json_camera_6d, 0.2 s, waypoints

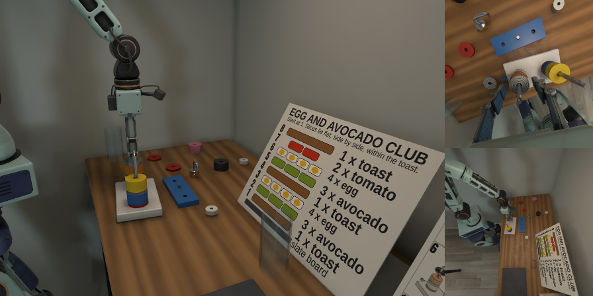R -247 17 922, -2 94 34, 30 33 -90, 68. Base. Camera 452, 1 -94 -34
{"arm": {"position": [-0.247, 0.017, 0.922], "rotation": [0.954, -0.084, 0.286, 0.298, 0.328, -0.896], "gripper": 0.068}, "base": [0.000, 0.000, 0.000]}

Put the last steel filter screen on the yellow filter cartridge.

{"arm": {"position": [-0.229, -0.002, 0.939], "rotation": [0.973, -0.062, 0.221, 0.229, 0.334, -0.914], "gripper": 0.068}, "base": [0.000, 0.000, 0.000]}
